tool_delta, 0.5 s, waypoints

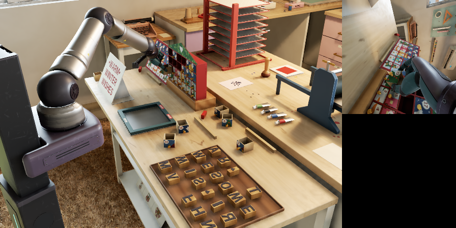R -60 660 1676, 60 76 26, -42 2 91, 25, tips 16 19 124, 15 73 126, 6 45 63, -10 43 56, -22 42 51. Base. Camera 788, -1 49 87, 100 3 0

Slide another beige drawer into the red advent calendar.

R495500502500500500485t500512498i502487497m500499500r500499500l500500500
